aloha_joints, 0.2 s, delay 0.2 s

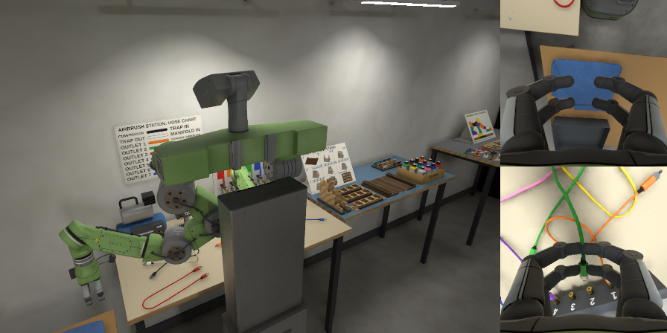R joints 3 -2 39 75 122 145 52, 499 -223 106, 0 -1 -100, 41 91 -1, 0, tips 19 -7 129, 18 4 129, -18 12 129, -18 -13 130. L joints 71 -48 94 66 60 -148 -7, 183 500 193, 0 0 -100, -100 -7 0, 26, tips 18 21 131, 18 -21 131, -18 -21 130, -18 21 131. Torso joints 835. Base. Camera -754 381 982, 81 -43 -39, -48 -88 -3
[1.246, -0.830, 1.644, 1.157, 1.050, -2.583, -0.126, 0.20, 0.018, 0.021, 0.131, 0.018, -0.021, 0.131, -0.018, -0.021, 0.130, -0.018, 0.021, 0.131, 0.060, -0.041, 0.677, 1.309, 2.122, 2.538, 0.912, 0.00, 0.019, -0.007, 0.129, 0.018, 0.004, 0.129, -0.018, 0.012, 0.129, -0.018, -0.013, 0.130, 0.835, 0.000, 0.000, 0.000]

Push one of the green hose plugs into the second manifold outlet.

[1.248, -0.833, 1.645, 1.159, 1.052, -2.584, -0.126, 0.20, 0.018, 0.022, 0.131, 0.018, -0.021, 0.131, -0.018, -0.021, 0.130, -0.018, 0.021, 0.130, 0.090, 0.091, 0.617, 1.179, 2.221, 2.418, 0.687, 0.00, 0.019, 0.009, 0.117, 0.018, -0.019, 0.110, -0.018, -0.012, 0.112, -0.018, 0.013, 0.111, 0.835, 0.000, 0.000, 0.000]
